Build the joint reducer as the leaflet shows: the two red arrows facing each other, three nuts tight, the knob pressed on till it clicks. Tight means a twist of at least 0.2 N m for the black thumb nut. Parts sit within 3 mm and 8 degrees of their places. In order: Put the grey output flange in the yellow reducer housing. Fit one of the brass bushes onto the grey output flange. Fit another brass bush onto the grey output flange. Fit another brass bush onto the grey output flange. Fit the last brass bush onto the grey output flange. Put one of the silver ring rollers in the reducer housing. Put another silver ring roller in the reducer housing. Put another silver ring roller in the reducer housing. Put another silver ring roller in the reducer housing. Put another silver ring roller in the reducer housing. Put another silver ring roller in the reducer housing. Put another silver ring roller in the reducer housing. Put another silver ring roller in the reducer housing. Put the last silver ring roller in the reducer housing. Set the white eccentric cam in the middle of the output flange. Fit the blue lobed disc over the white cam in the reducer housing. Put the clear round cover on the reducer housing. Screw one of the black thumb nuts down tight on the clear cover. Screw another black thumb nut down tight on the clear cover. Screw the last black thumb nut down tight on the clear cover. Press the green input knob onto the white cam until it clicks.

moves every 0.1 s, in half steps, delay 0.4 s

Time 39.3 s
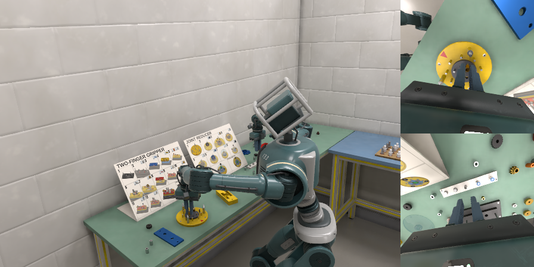C518 R581687727500600500576500565018e642645686 L474704576500600500403500526010e492625506

hold
R500500500
hold
L500502500500500500510
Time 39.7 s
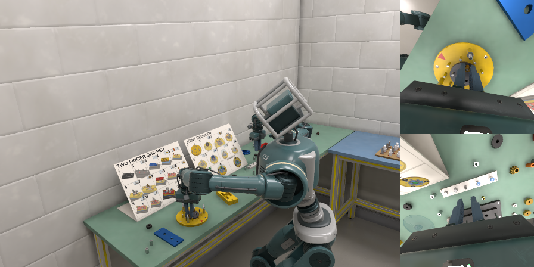C518 R581687727500600500576500565018e642645686 L474707576500600500403500526010e492627506

L500502500500500500508
hold
hold
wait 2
R512500500 L500472500
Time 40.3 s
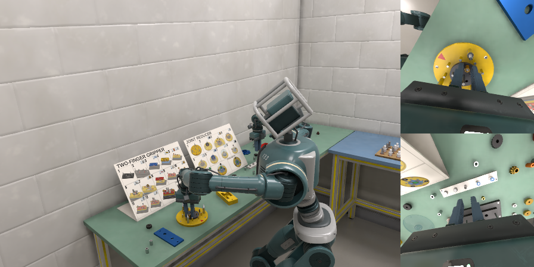C518 R581687727500600500576500565018e642645686 L474708576500600500403500526018e492627506

R528500497 L498442498
R542502494 L494420490
R548506494e533486471 L483416477e513460475
R548512496 L468436457e513470465
R544516496 L454464440e510490456
R534520497 L439484424e510504450
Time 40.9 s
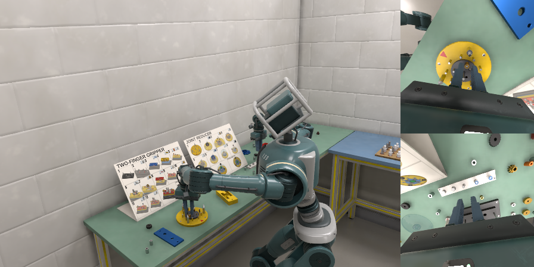C518 R584687727500600500576500565018e644645684 L474701576500600500403500526018e492624505

R524524497 L431494413e510510450
R514524497 L426498407e510510454
R506518500 L424500403e508514460
R502510500 L422502401e507516468
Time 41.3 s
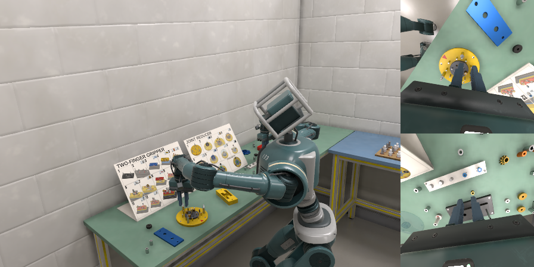C518 R594689726500600500576500565018e651643678 L467687567500600500403500526018e495619497

L424502403500500500500e505516476
L433500413e500516488
L441500426e498510498
L456500446
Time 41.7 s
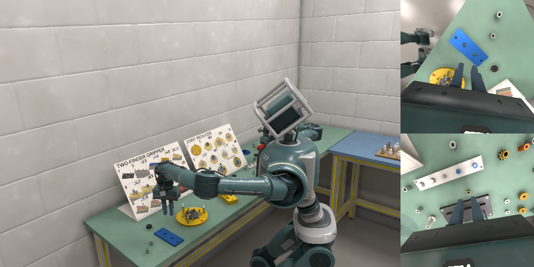C518 R597694726500600500576500565018e653644675 L451686546500600500403500526018e497621487

L473498467
L487500484
L496500496
L498500500500500500500
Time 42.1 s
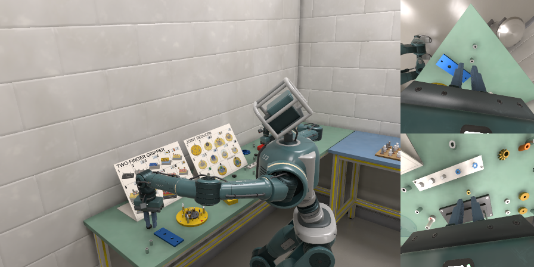C518 R597695726500600500576499565018e653644675 L435687527500600500403500526018e498624484

hold
hold
hold
hold
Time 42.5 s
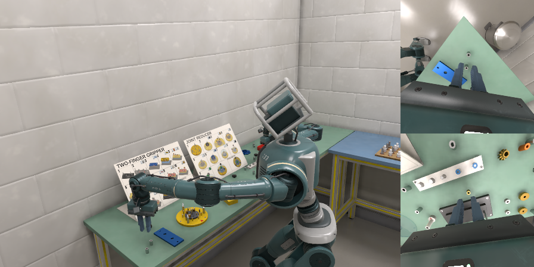C518 R597694726500600500576500565018e653644675 L432687522500600500403500526018e497625484

R504526500
R508550500
R506558500
R502554500
R502544500
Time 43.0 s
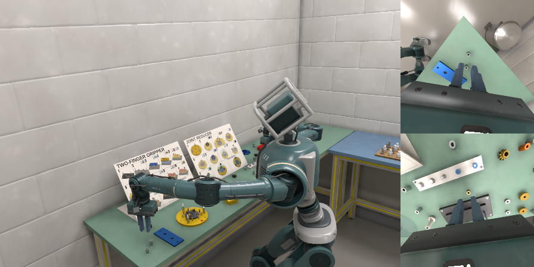C518 R597695726500600500576499565018e653644675 L431687522500600500403500526018e497625484

R502532500e498512500
R500516500e498512500
R500504500500500502500e500502500
hold
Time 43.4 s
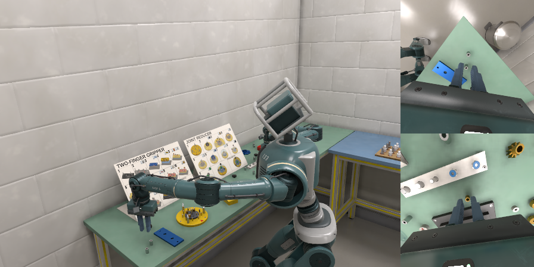C518 R599708726501600500576499565018e654645675 L431687522500600500403500526018e497625484

hold
hold
hold
R498500500500500500482
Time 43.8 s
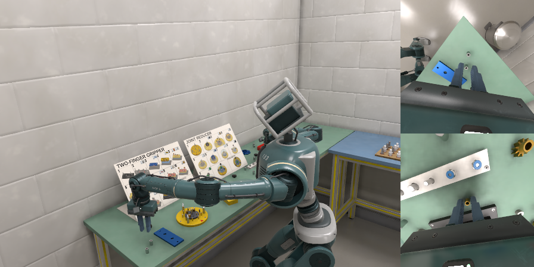C518 R599711726500600500576500565018e654646675 L432687522500600500403500526018e497625484

hold
R500500500
hold
hold
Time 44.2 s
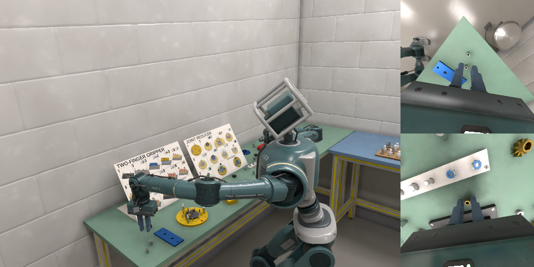C518 R599711726500600500576500565017e654646675 L431687522500600500403500526018e497625484

hold
R500472500
R500440500
R496414494e500492500
R487402486e496492504
R471422467500496500500e494492506
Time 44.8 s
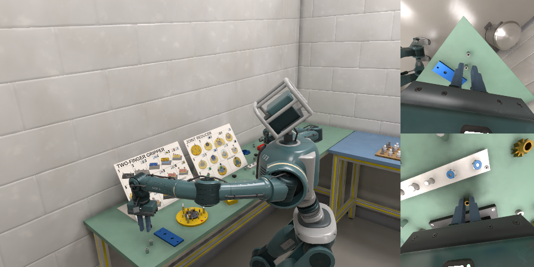C518 R599711726500600500576500565010e654646675 L431687522500600500403500526018e497625484

R454452444500494498500
R439474426498494500500e492478510
R431488417498492500500e491474514
R424496407498492500500e479488525
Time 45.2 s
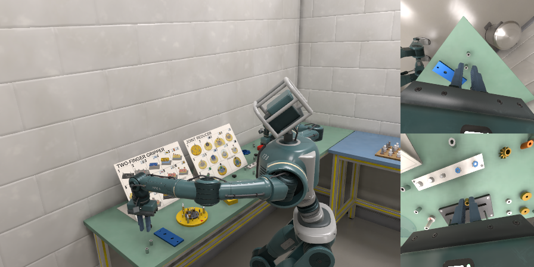C518 R597693725500600500576500565010e654644674 L431687522500600500403500526018e497625484

R420500401498492500500e467496533
R418502399498492502500e456498542
R418500399498492502500e440500552
R418500399500490500500
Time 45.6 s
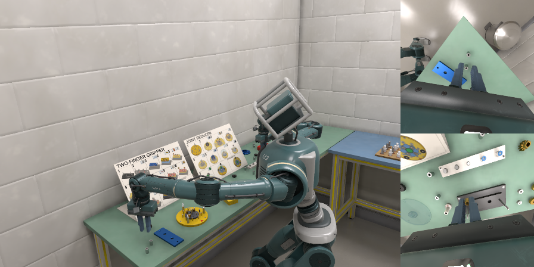C518 R585686709500600501572499569010e653640676 L432687522500600500403500526018e497625484

R418502399500490500500
R418502399498492500500
R418500401498492502500
R416500399498492502500
